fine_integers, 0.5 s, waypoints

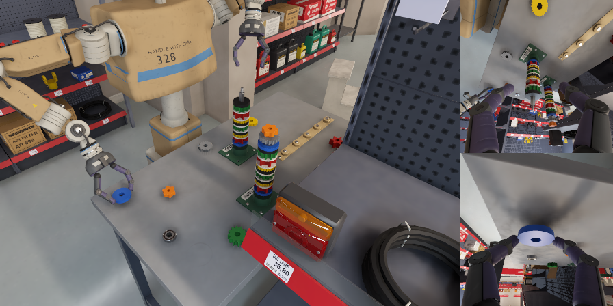R 285 -429 33, 59 9 -80, -14 99 1, 54, tips 0 -36 146, 0 34 146. L 310 156 307, 29 -37 -88, 78 62 0, 74, tips 0 46 146, 0 -45 147. Base. Camera 987 -646 754, -53 55 -65, 71 70 1
28455,-42885,3291,-1713,24922,659,5432,0,-3645,14595,0,3447,14624,31019,15580,30702,11649,24225,-2912,7391,0,4562,14612,0,-4489,14701,0,0,0

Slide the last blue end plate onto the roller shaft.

28915,-42358,5560,-1717,24921,656,3961,0,-2734,14472,0,2088,14406,30988,15574,30690,11648,24224,-2920,7393,0,4572,14610,0,-4537,14680,-3,1,0
